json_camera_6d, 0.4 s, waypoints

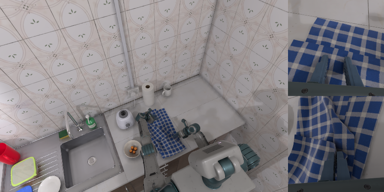R 261 337 1416, -59 43 68, 70 -15 70, 3. L 117 201 1579, 71 7 70, 50 64 -58, 29. Camera 2236, -8 -63 -77
{"right": {"position": [0.261, 0.337, 1.416], "rotation": [-0.402, -0.892, 0.207, 0.698, -0.153, 0.699], "gripper": 0.003}, "left": {"position": [0.117, 0.201, 1.579], "rotation": [0.491, -0.761, -0.423, 0.504, 0.645, -0.575], "gripper": 0.029}}

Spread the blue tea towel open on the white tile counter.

{"right": {"position": [0.261, 0.336, 1.416], "rotation": [-0.402, -0.892, 0.207, 0.699, -0.152, 0.699], "gripper": 0.002}, "left": {"position": [0.117, 0.202, 1.581], "rotation": [0.490, -0.761, -0.424, 0.504, 0.645, -0.575], "gripper": 0.028}}
